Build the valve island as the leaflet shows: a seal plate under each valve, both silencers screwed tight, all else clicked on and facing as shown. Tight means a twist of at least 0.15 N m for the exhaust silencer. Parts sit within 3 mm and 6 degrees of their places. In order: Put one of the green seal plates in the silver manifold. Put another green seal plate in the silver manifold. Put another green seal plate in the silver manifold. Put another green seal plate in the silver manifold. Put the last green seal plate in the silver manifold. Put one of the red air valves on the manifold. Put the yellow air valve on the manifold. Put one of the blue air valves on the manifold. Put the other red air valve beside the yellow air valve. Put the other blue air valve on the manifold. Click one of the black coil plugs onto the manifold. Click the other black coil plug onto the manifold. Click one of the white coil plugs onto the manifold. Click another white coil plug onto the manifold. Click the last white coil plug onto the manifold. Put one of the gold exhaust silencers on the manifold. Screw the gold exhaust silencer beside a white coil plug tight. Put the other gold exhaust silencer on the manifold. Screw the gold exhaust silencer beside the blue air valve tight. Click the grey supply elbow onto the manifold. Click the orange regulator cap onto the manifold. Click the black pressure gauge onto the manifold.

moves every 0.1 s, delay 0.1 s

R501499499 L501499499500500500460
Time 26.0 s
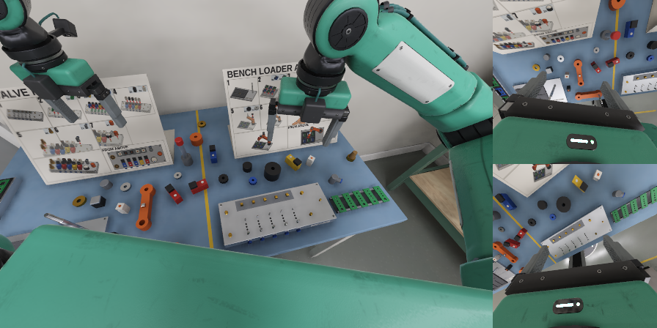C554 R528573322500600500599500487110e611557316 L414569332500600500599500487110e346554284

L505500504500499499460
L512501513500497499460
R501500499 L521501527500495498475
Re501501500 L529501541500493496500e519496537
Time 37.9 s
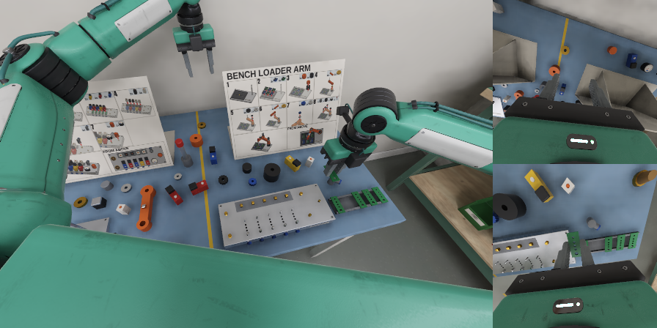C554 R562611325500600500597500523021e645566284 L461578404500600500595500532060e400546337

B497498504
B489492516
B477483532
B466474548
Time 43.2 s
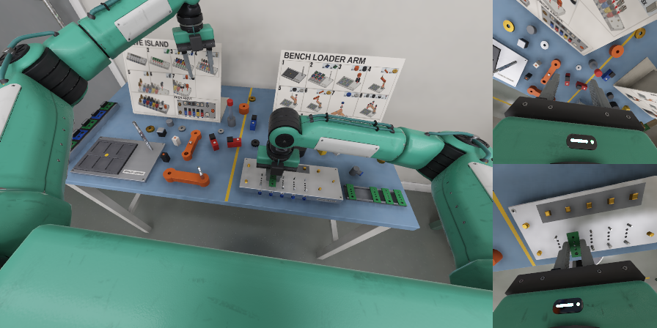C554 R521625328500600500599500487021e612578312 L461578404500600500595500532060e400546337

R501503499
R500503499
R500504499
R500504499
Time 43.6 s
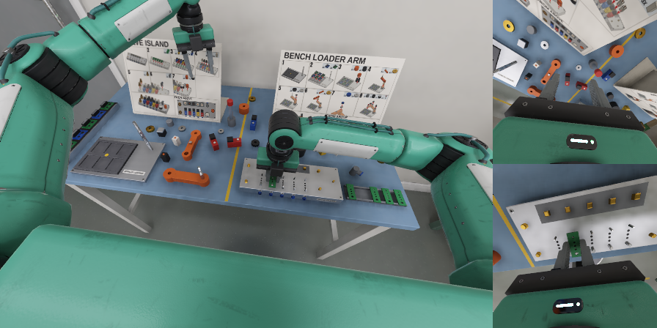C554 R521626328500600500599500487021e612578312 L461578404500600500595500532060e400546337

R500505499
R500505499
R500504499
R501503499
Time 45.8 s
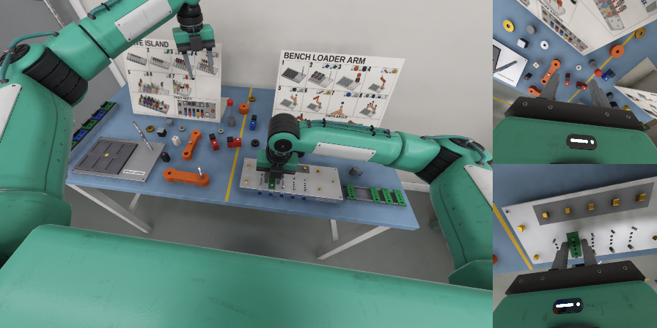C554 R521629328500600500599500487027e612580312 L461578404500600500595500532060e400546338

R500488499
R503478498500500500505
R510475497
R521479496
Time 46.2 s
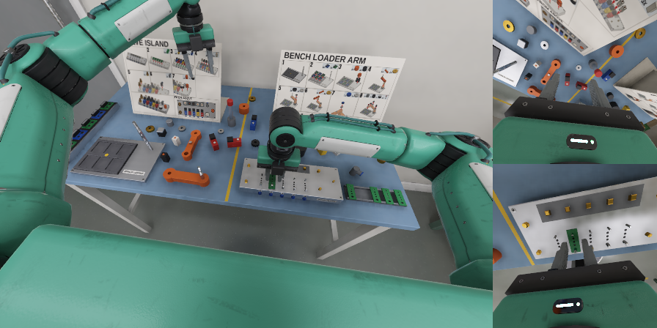C554 R522621328500600500599500487032e613576312 L461578404500600500595500532060e400546337

R537489494500500500497
R550498494
R559502494500501500500
R563503494e549492453
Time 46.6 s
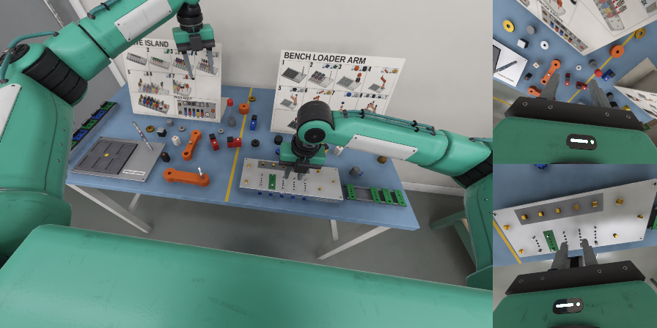C554 R542619326500600500599500487029e630574299 L461578404500600500595500532060e400546337

R564503493e546490449
R562502493e542489447
R562501492
R558501493
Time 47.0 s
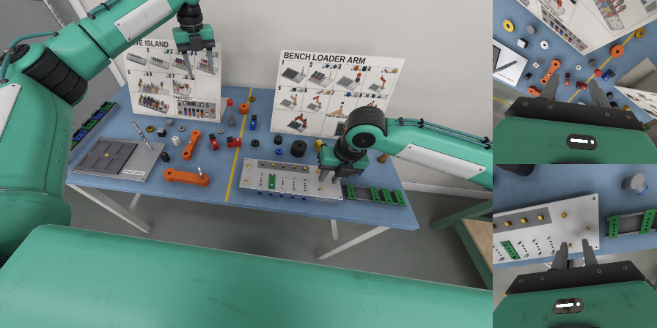C554 R569620323500600500599500487029e649569276 L461578404500600500595500532060e400546337

R549503495
R537506497
R522513497
R510516497
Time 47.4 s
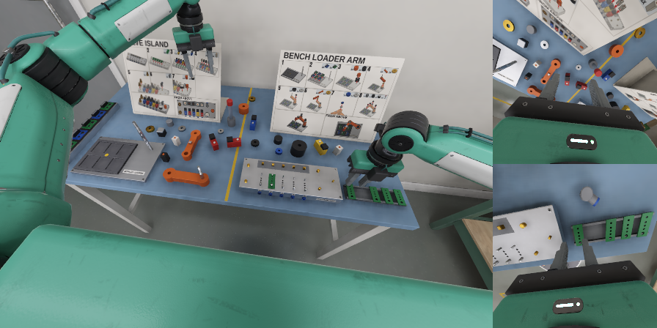C554 R585624322500600500599500487029e656567261 L461578405500600500595500532060e400546338

R503513498
R501507499
R499502499
R499500499
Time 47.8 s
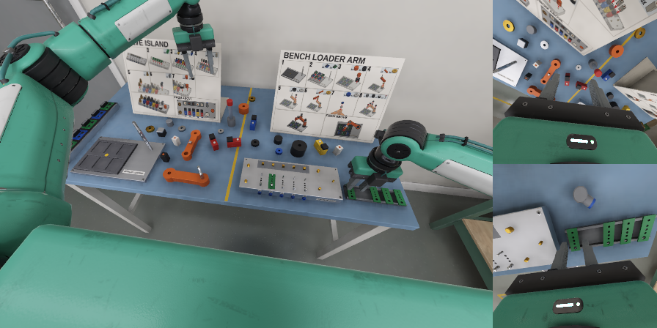C554 R586628322500600500599500487029e656569260 L461578404500600500595500532060e400546338

hold
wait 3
R498499499
hold
hold
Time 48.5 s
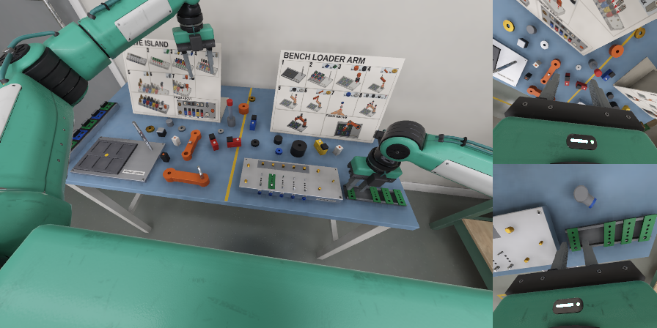C554 R586628321500600500599500487029e656569260 L461578404500600500595500532060e400546338

hold
R499506499
R498512499500501500500
R498512499
R499508499
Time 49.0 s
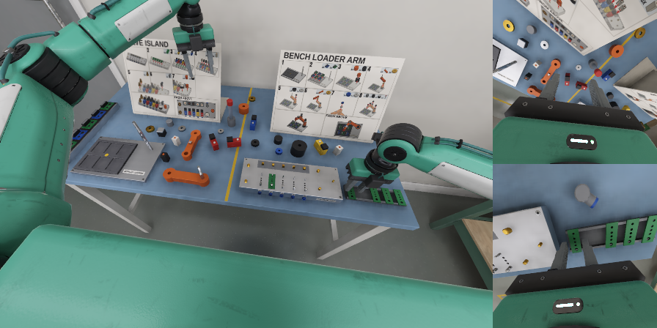C554 R585631321500600500599500486029e655570260 L461578404500600500595500532060e400546338

R500504499
hold
hold
R499499499500500500482
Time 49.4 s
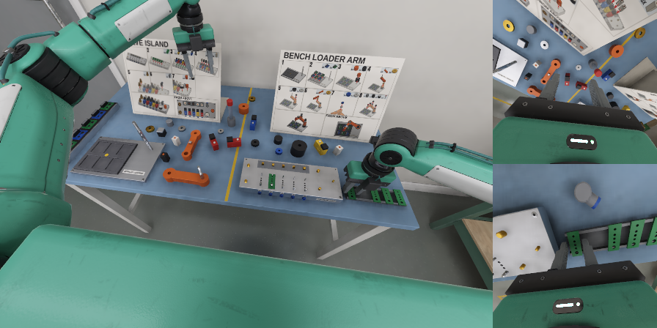C554 R586633321500600500599500486029e655571260 L461578404500600500595500532060e400546338

hold
hold
hold
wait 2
R498488500
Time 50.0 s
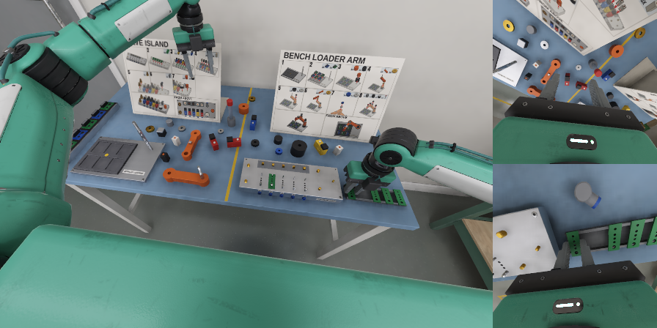C554 R585633321500600500599500486021e655571260 L461578404500600500595500532060e400546338

R494477500
R481471501e494493519
R466472503e488495533
R452479504
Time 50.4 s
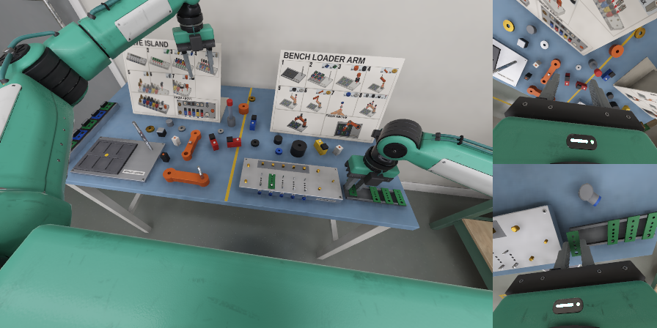C554 R582626322500600500599500486021e654569264 L461578404500600500595500532060e399546338

R443488504
R437494505
R435496506
R434496505
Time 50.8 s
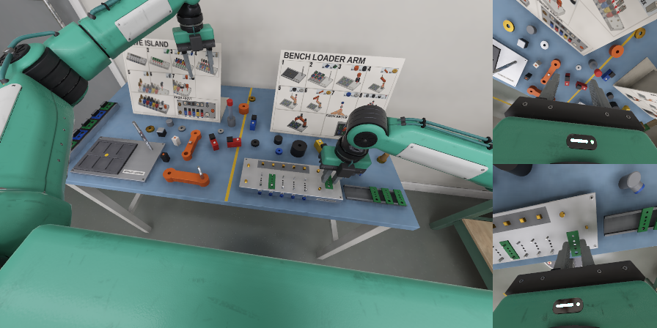C554 R556619324500600500599500486021e638572291 L461578404500600500595500532060e400546337

R434495505e449504551
R435495506
R438496506
R447498505
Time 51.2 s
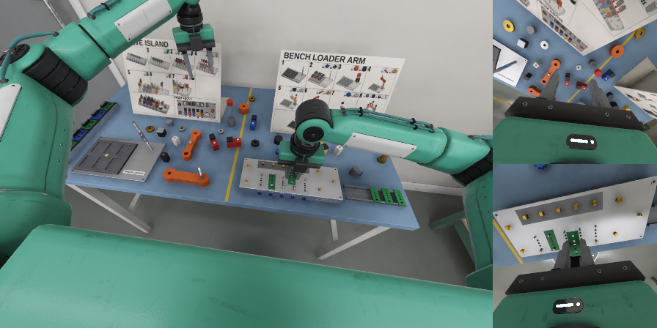C554 R528618327500600499599499486021e615574311 L461578404500600500595500532060e400546337

R459500504
R475507502
R488513500501499500500
R496513500
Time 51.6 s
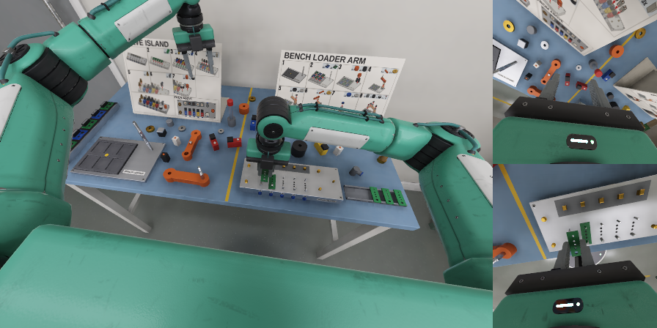C554 R513620329501600500599499486021e603576317 L461578404500600500595500532060e400546337

R499509500
hold
hold
hold
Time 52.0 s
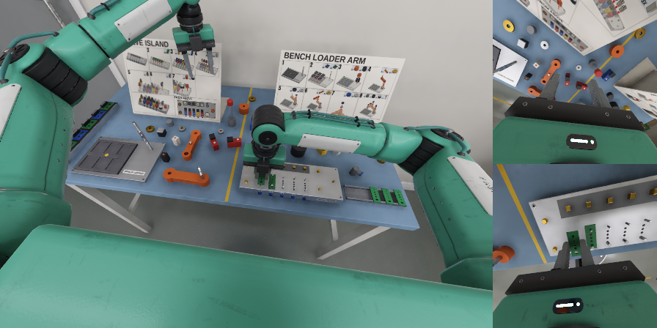C554 R512623329501600500599499487021e603578317 L461578404500600500595500532060e400546337

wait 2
R502500499
hold
R501499498
hold
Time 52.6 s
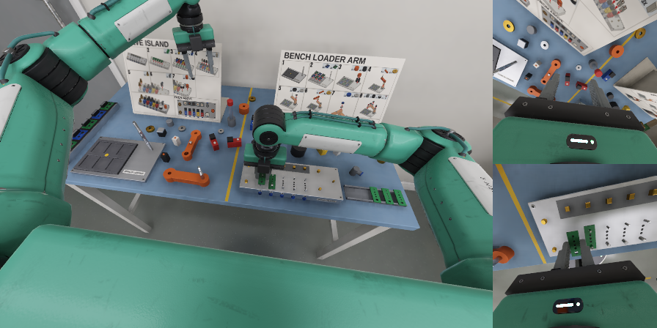C554 R512623329501600500599499487021e603578317 L461578404500600500595500532060e400546337

R500499499
hold
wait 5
R500501499
R499502499
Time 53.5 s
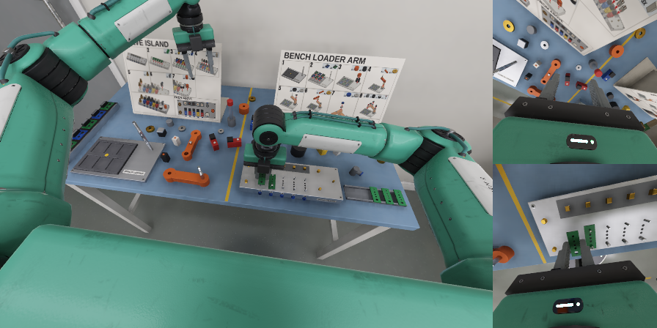C554 R512623329501600500599499487021e603578317 L461578404500600500595500532060e400546337

R499503499
R500503499
R501503499
R501502500
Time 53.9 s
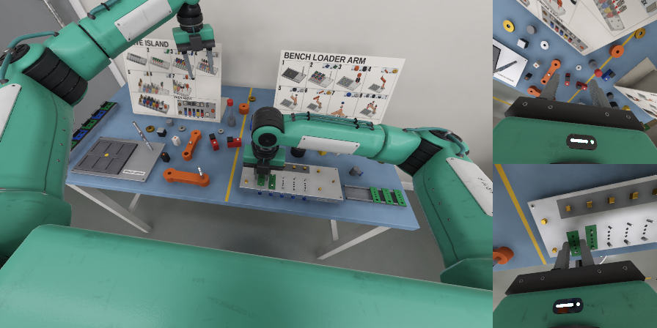C554 R512625329501600500599499487021e603579317 L461578404500600500595500532060e400546337

R500503500
R500504500
R500505500
R500505500
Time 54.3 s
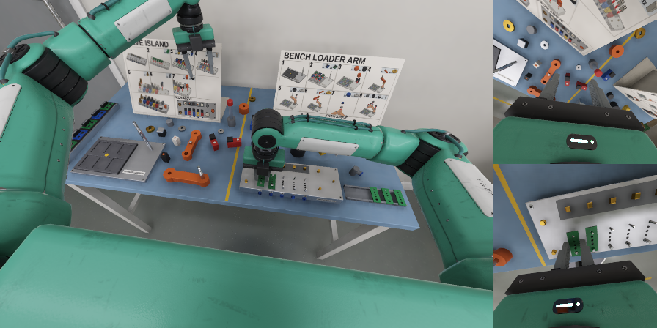C554 R512627329501600500599499487021e603580316 L461578404500600500595500532060e400546337

R500504500
R500503500
R500502500
hold
